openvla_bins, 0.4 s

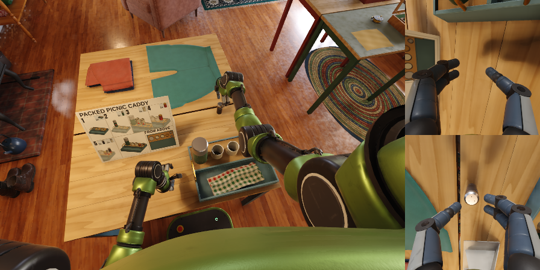R 105 -194 1054, 0 47 88, 40 81 -43, 41, tips 0 -29 145, 12 29 146, -12 28 147. L -152 191 898, 11 -3 99, 25 97 0, 48, tips 0 33 146, 12 -31 147, -12 -32 147. Base. Camera 1743, 0 -46 -89

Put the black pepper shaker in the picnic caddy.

128 129 128 128 128 128 84 128 128 128 128 128 128 128 128 128 128 128 128 128 128 128 97 128 128 128 128 128 128 128 128 128 128 128 128
